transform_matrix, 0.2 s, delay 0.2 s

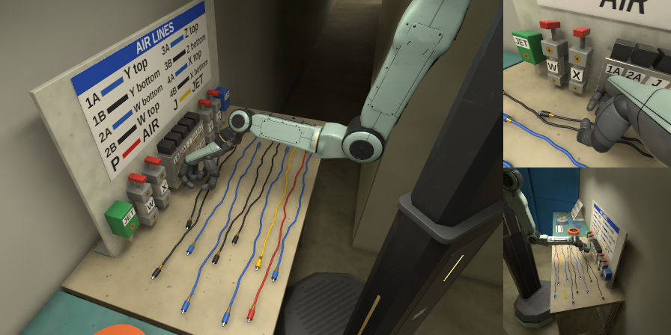R 395 408 47, -33 28 -90, 70 72 -3, 10, tips 23 36 129, 23 77 131, 8 52 89, -13 48 80. Base. Camera -316 602 762, 66 -36 -66, -48 -88 0
matrix: -0.635 0.698 -0.331 0.395 0.639 0.715 0.283 0.408 0.434 -0.032 -0.900 0.047; gripper: 0.010; thumb: 0.023 0.036 0.129; index: 0.023 0.077 0.131; middle: 0.008 0.052 0.089; ring: -0.013 0.048 0.080
base: 0.000 0.000 0.000

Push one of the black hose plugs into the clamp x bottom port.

matrix: -0.654 0.675 -0.341 0.359 0.618 0.737 0.273 0.440 0.436 -0.032 -0.899 0.036; index: 0.024 0.077 0.131; ring: -0.013 0.049 0.080
